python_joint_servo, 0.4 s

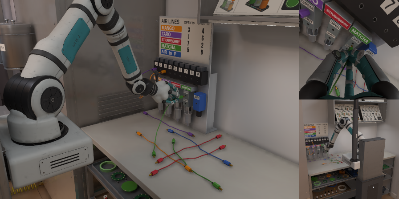R joints -25 40 110 35 -40 91, 738 221 193, 92 2 -40, -10 -95 -30, 4, tips 0 -11 148, 11 -3 148, 3 5 145, -7 11 148, -10 -3 148. Torso joints 764. Base. Camera -85 -710 594, 55 77 -32, 81 -58 0
arm.servo_j([-0.445, 0.702, 1.915, 0.615, -0.703, 1.580])
arm.gripper.move(0.004)
arm.move_thumb(0.000, -0.011, 0.148)
arm.move_index(0.011, -0.003, 0.148)
arm.move_middle(0.003, 0.005, 0.145)
arm.move_ring(-0.007, 0.011, 0.148)
arm.move_little(-0.010, -0.003, 0.148)
torso.move(0.764)
base.move(0.000, 0.000, 0.000)

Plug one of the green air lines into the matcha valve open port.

arm.servo_j([-0.443, 0.730, 1.882, 0.613, -0.724, 1.579])
arm.gripper.move(0.000)
arm.move_thumb(0.000, -0.008, 0.147)
arm.move_index(0.004, -0.001, 0.144)
arm.move_middle(0.003, 0.003, 0.144)
arm.move_ring(-0.003, 0.003, 0.145)
arm.move_little(-0.003, -0.001, 0.145)
